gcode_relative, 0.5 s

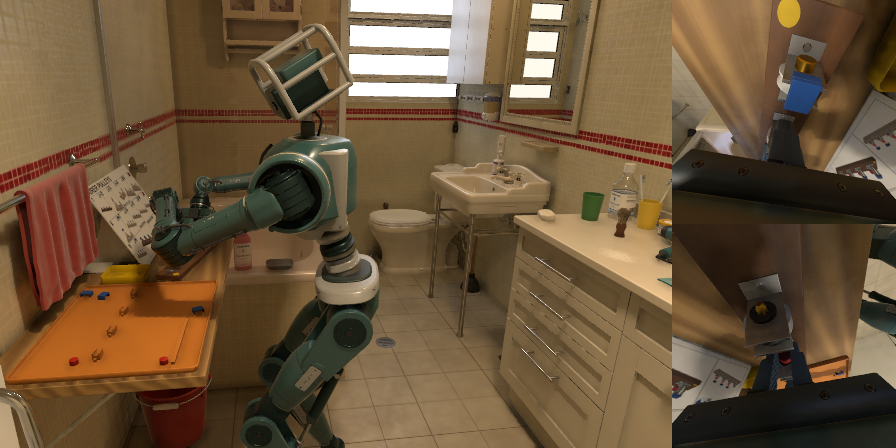R 437 -230 51, 5 57 -82, -100 8 0, 17. L 445 -157 55, -3 -40 -91, 100 -8 0, 0. Base. Camera -86 1221 590, 3 -95 -30, -100 -4 2

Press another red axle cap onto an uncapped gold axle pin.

T1 G91 G1 X1.2 Y5.1 Z-0.7 A0.0 B0.0 C0.0 S8.1
